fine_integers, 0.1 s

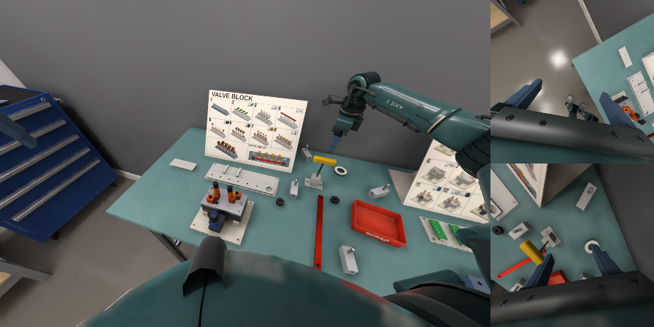R 528 -428 1017, 0 0 -100, 67 -74 0, 72. L 403 400 1210, 24 8 -97, 34 -94 0, 110. Base. Head -10 45. Camera 109 -14 1396, 70 -12 -71, -17 -98 0
52781,-42774,101742,-29285,-11363,27,7178,40303,40021,120964,-30288,-5303,-3968,11000,0,0,0,-1758,7854

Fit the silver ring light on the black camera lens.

52658,-46582,97768,-29723,-10199,-31,7178,40331,40006,120954,-30285,-5306,-3962,11000,9,1,0,-1749,7852
